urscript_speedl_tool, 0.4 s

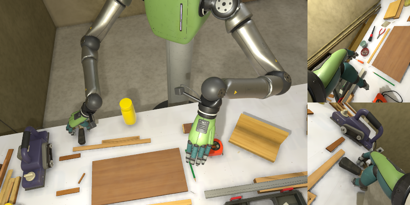R -440 1000 546, -8 100 -2, -97 -8 -22, 52, tips 15 13 124, 24 80 125, 6 80 125, -10 40 66, -21 39 60. L 85 753 340, 0 100 0, 37 0 93, 96, tips 15 12 123, 21 -106 124, 4 -106 125, -13 -107 122, -28 -104 102. Camera 1019, -6 82 57, 100 7 0

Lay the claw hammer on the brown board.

speedl(in_tool([0.000, 0.000, 0.000, 0.00, 0.00, 0.00]), a=5) # right
rq_move(144) # right
set_thumb([0.000, 0.013, 0.000]) # right
set_index([0.000, -0.012, 0.000]) # right
set_middle([0.000, -0.010, 0.000]) # right
set_ring([0.000, 0.000, 0.000]) # right
set_little([0.000, 0.000, 0.000]) # right
speedl(in_tool([0.000, 0.000, 0.000, 0.00, 0.00, 0.00]), a=5) # left
rq_move(0) # left
set_thumb([0.000, 0.000, 0.000]) # left
set_index([0.000, 0.000, 0.000]) # left
set_middle([0.000, 0.000, 0.000]) # left
set_ring([0.000, 0.000, 0.000]) # left
set_little([0.000, 0.000, 0.000]) # left
